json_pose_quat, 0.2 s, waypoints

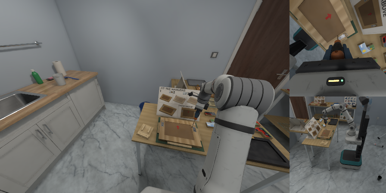R 608 -131 1013, 0 -2 -100, 86 -50 1, 32. Base. Camera 11 166 1531, 82 15 -55, 18 -98 0
{"arm": {"position": [0.608, -0.131, 1.013], "rotation": [0.007, 0.867, 0.498, -0.004], "gripper": 0.032}, "base": [0.000, 0.000, 0.000]}

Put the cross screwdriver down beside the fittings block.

{"arm": {"position": [0.609, -0.105, 1.013], "rotation": [0.007, 0.835, 0.550, -0.004], "gripper": 0.001}}
